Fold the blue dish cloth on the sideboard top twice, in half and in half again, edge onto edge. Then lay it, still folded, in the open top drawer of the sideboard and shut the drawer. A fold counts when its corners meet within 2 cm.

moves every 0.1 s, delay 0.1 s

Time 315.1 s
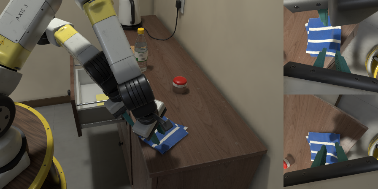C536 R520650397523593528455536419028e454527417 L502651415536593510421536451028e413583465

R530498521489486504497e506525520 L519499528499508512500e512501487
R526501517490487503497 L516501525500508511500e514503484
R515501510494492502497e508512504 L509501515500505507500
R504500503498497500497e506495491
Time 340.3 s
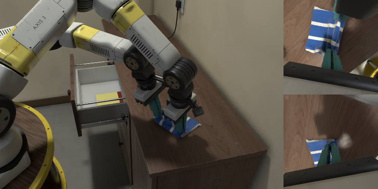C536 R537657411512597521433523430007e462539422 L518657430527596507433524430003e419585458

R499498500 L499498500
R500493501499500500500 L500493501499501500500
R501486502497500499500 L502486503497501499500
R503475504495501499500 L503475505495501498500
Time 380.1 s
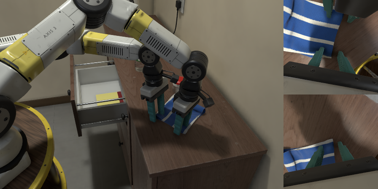C536 R539662416494600503439499421045e466553427 L518663433511599492438500421044e423593453

R498500500500500500492 L499503499500500499494
R500500501 L500503500
R501499502500500500486 L501503502499500500487
R501499503 L501503503
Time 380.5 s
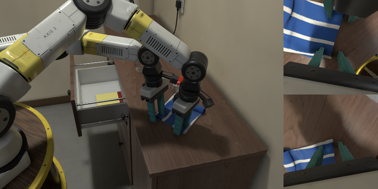C536 R539663417494600503439498421042e466553427 L518663434512599492439501421042e423593452

R501499503500500499493 L500503501500500501493
R501499502 L500503502
R501499502500500500491 L500503502499500500490
R501501503 L501503503
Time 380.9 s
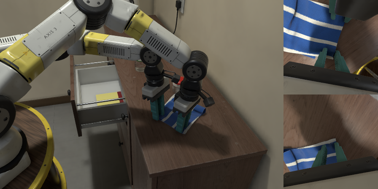C536 R540663418494600503439499421017e466554427 L519663435511599493439501421017e424592451

R501502503500500500496 L500503502500500500497
R502502503 L501503502500500500500
R501502502500500500494 L501503503500500500494
R501501503500500500494 L501503503500500500494
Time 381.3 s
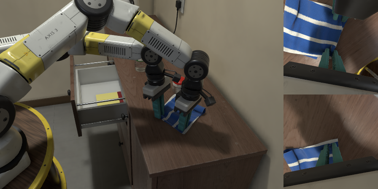C536 R541663419494600503439499421005e467555428 L521663436512599492439501421007e425592450

R501501503 L501504503
R500502502
R499502500 L499503502
hold
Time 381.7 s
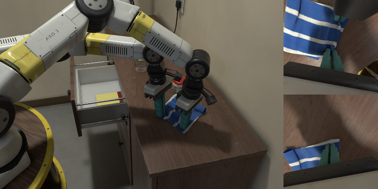C536 R542663420494600503439499421003e467556428 L521663437511599492439501421007e426592449

hold
hold
R498502499501500499510
R497502497502501497500
R496502496503502495516
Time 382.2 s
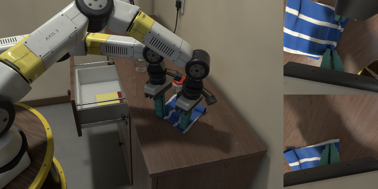C536 R542663420495600504439500421003e466554428 L522663437511599492439501421007e426592449

R495501496503502495500
R495501497502502496507
R495501496
R496502496
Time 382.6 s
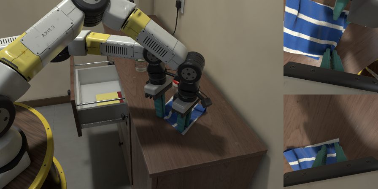C536 R541663419502600507437507423025e464551428 L521663437511599492439501421007e426592449

R497502498
hold
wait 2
R498502499499500500500
R498503499498500501500
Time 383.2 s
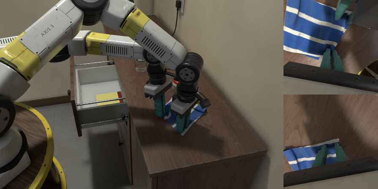C536 R540663418502600507436507423025e464551428 L522663437511599492439501421007e426592449

hold
R498503500499500501496
hold
R499503501500500500490
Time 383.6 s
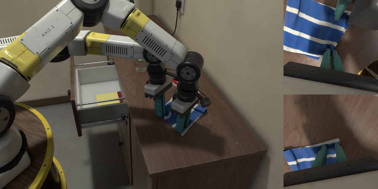C536 R540663418501600504436504423025e464552428 L522663437511599492439501421007e426592449

R499503501500500500490
R500503501
R500502502
R500502502501500500496
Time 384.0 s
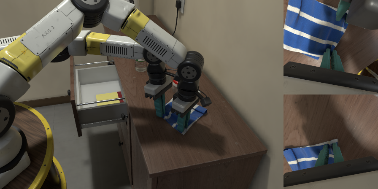C536 R541663419500600504436503423015e464553429 L521663437512599492439501421007e426592449

R500503502
R500503502500500500494
R500503503500500500494
R501503503
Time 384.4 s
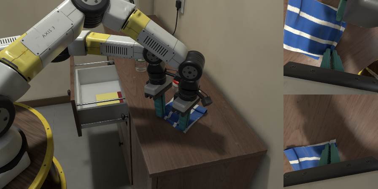C536 R541663420500600504436504423004e464553429 L522663437512599492438501421007e426592449

hold
hold
R499502500
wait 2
R499499500 L498500501
R499496501 L499497501
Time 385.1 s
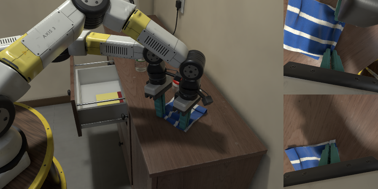C536 R542663420500600505436504423003e465553429 L522663437511599492438501421007e426592449

R500489501 L499490502
R501481502 L499482503
R500473503500499499500 L499473503
R498468504501499499500 L499467503500499499500
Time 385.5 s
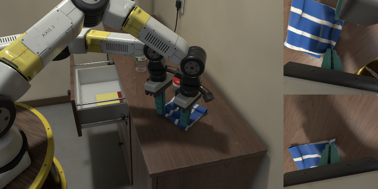C536 R543658421501600505437504423003e463549428 L522658438511599492439501421004e426588449

R498462505501499499500 L498461504501499499500e500483499
R497457505501499499500 L496457504502499499500e499481499
R495455504501499500500 L494455503e498478500
R492454503501499500500 L491454503500498500500e496477501
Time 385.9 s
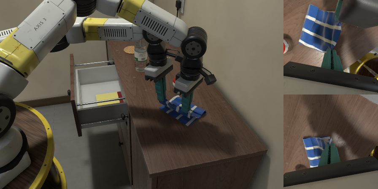C536 R542640424502600506438506422003e457540426 L521640440513599494440503420004e424579450

R490453501500498500500 L488454500e495477501
R487453500 L486453498500499500500e494477501
R485453499499499501500 L485453498499498501500e494477500
R484454498498499501500 L483454497e494478499
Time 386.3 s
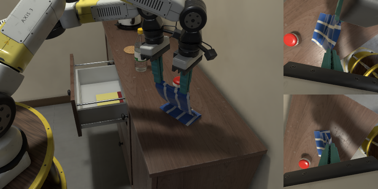C536 R537620424502600506440506421003e449529422 L517620440513599494442503419004e421568451

R483457497498498501500 L482457497498499501500e493479500
R481461498498498502500 L480460497498499502500e492481502
R479465498498499502500 L478464497498499502500e491484504
R477469498498499502500 L477469497498499502500
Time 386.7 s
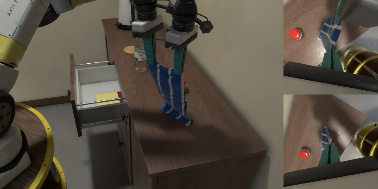C536 R530602423500600503442502419003e441522419 L509601439511599492443499418004e417559453

R478474497 L478474497498499501500
R481478497498500501500 L481478497498499501500e488483505
R486484498498500501500 L486485498
R490490500 L490490498499500501500
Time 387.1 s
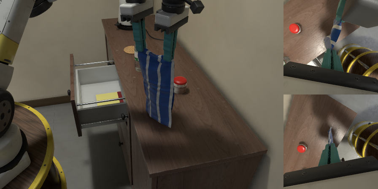C536 R522591422498600501442499419003e435517417 L500591438509599489444496417004e411552456

R495495500 L494495499
hold
R498499499
hold
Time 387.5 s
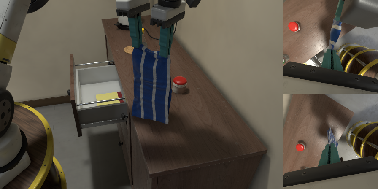C536 R520589422497600500442499419003e434516417 L499589438509599488444495417004e411551456

hold
hold
hold
hold
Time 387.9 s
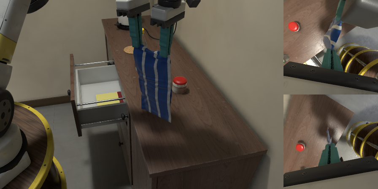C536 R520589422497600500442499419003e434516417 L499589438508599488444495417004e411551456

hold
hold
hold
hold
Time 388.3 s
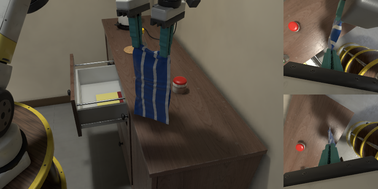C536 R520589422497600500442499419003e434516417 L499589438508599488444495417004e411551456

hold
hold
hold
hold
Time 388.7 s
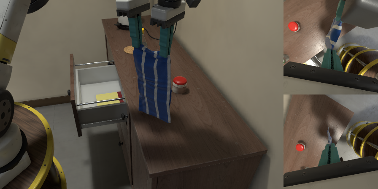C536 R520589422497600500442499419003e434516417 L499589438508599488444495417004e411551456

hold
hold
hold
hold
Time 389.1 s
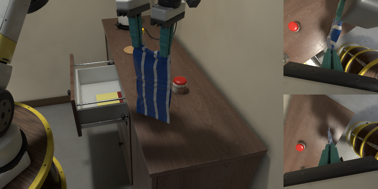C536 R520589422497600500442499419003e434516417 L499589438508599488444495417004e411551456

hold
hold
hold
hold
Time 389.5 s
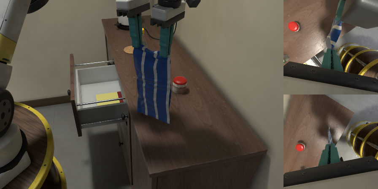C536 R520589422497600500442499419003e434516417 L499589438508599488444495417004e411551456

hold
hold
hold
hold
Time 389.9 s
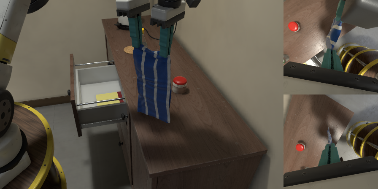C536 R520589422497600500442499419003e434516417 L499589438508599488444495417004e411551456

hold
hold
hold
R498501499 L498500499
R497504499 L497502499
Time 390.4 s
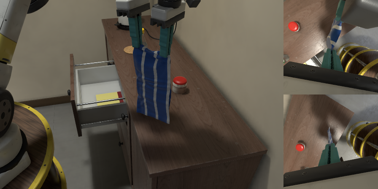C536 R520590422497600500442499419003e434516417 L499589438508599488444495417004e411551456

R496508499 L496505498
R495512499 L496507498
R497513500 L498508500
R500512504 L500508504
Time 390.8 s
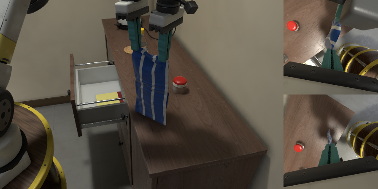C536 R519595422497600500442499418003e433517418 L498593438508599488444495417004e410553458

R505511509500500500500 L504509509
R508509513 L508508514
R511508517 L511507516501500499500
R512507519501500499500 L512507518
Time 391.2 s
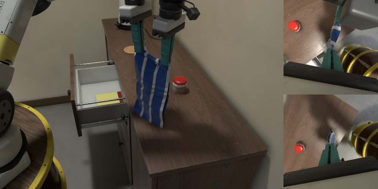C536 R523600428497600500442498418003e437522421 L502596443509599489444496417004e412555457

R512509519502500498500 L512510520502500499500
R512511520503500498500 L512512520503500498500
R512514518504500498500 L511514518503500497500
R510515515504500497500 L509515515504500497500e505512501
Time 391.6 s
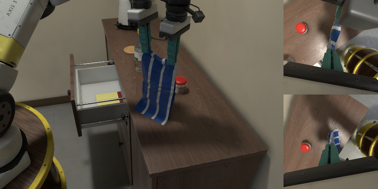C536 R529605437499600504442503419003e442527424 L508602452511599492444499417004e415558454

R507512511503500497500 L506512511
R503507507502500498500 L503508507502500498500
R501503503 L501503503
hold
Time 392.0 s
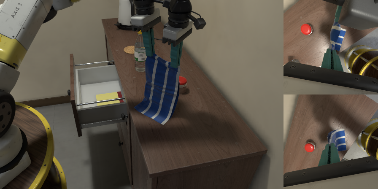C536 R532609440502600507442507419003e443529425 L511606456513599495444504417004e416560455

hold
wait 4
R501502503501499499500 L500503502501499499500
R503506507502499498500 L503506506502499498500
R506511513504499497500 L506511512503499498500
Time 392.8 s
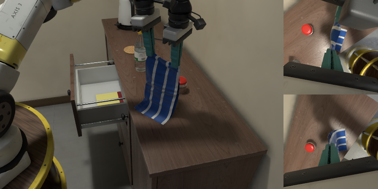C536 R532610441503600508443508418003e444529425 L511607457514599496445505417004e416561455

R509515518505498497500 L508516517505498497500
R512518522506497496500 L510519519506497495500
R513519524506496494500 L510520521506496494500
R512517523506496494500 L510517520506496494500
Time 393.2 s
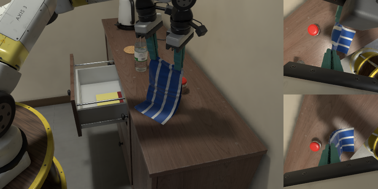C536 R538618450507598516446517417003e447533427 L516615464520598504448514415004e415564458

R511513521506496495500 L509514517506496495500e501512503
R509507516504497496500 L506509514504497497500
R506504512503498497500 L504505510502498497500
R503502508 L503502507502499498500
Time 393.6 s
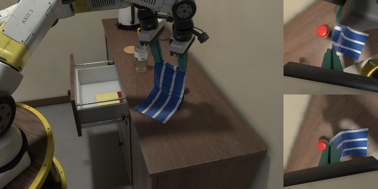C536 R543623458513597523452526416003e449536428 L520621472525596512454523414004e415567459

R501500504 L501500504501499499500
hold
R499498500
hold
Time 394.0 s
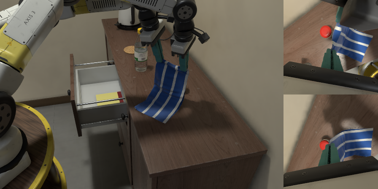C536 R543624460513596524453527416003e450537428 L521621473526596513455524414004e416568458

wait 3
R496503496 L496504497500501501500
R493509492499501501500 L494510493499502501500
R489517486498503502500 L490519487498503502500
R485523480497504503500 L486525483497503503500
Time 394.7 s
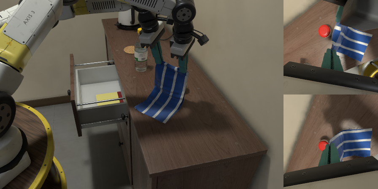C536 R542627458513597523452526416003e449537429 L520625471525596512453523415004e414569461

R482525476497503503500 L483527480497503503500e492515513
R481525475497503502500 L482527477497503503500e492516513
R481524475497503502500 L482527476497503502500e492515511
R482524475497502503500 L483526477497502502500
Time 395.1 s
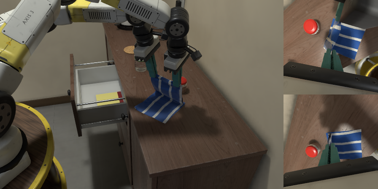C536 R535639447510598518446520418003e446537430 L513637462521597507448517416004e410575467

R484523478497501502500 L484525479497501502500
R485523481497501502500 L485524481497501502500
R487521483e501510506 L487522484
R489520485498500501500e502510506 L489521486498500501500
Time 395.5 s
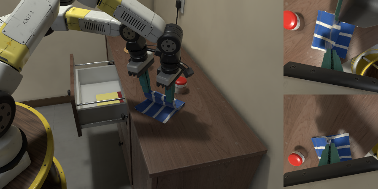C536 R528649438507599514444515419003e447539431 L506649453519598503446513417004e407579470

R491517489498500501500 L491518489498500502500
R493514492 L493515492498500501500
R495510494499500501500 L495510494e500510501
R497506496 L496506497e500509501
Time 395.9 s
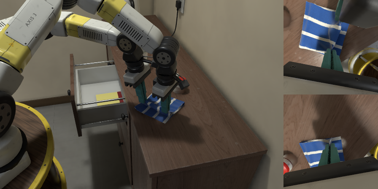C536 R525657434505599512444513418003e448541432 L503657449517599500446510416004e407583471

L498502498
hold
hold
hold
hold
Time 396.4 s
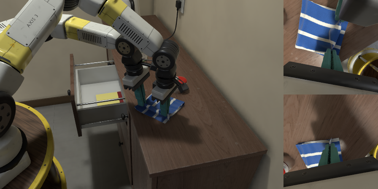C536 R525658433505599512444512418003e448542432 L503658448517599500446509416004e407584471

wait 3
R498499499500500499514 L498499499500500500514
hold
R498499499500500500500
R499499499
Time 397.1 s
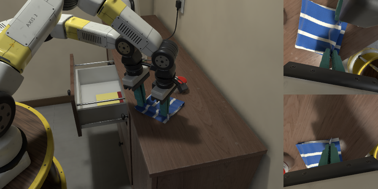C536 R525658433505599512444513418015e448541432 L503658448517599500446509416018e407584471

hold
hold
R498498499500500500512 L498498499500500500512
hold
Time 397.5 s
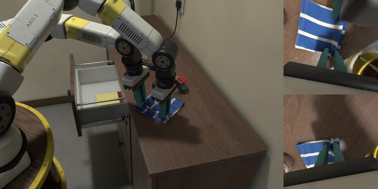C536 R525658433505599512444512418029e448541432 L503658448517599500446509416030e407583471

R498497498500500500510 L498497498500500500510
R497497498 L498496497
R497494498500500500506 L498494498500500500505
R498490499 L498491499
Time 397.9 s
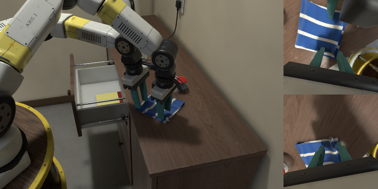C536 R524657432505599511444512418045e447540432 L502656447517599500446509416045e406582471

R499486500 L498486499499500500500
R500482500499500500500 L499483500
R500483501 L499483501499500501500
R499487501 L499486500
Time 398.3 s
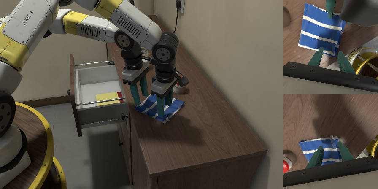C536 R524650433505599511444511418045e445537431 L502650447516599499446508416045e406579471

R499491500 L500491500
R499495500500500501500
hold
hold
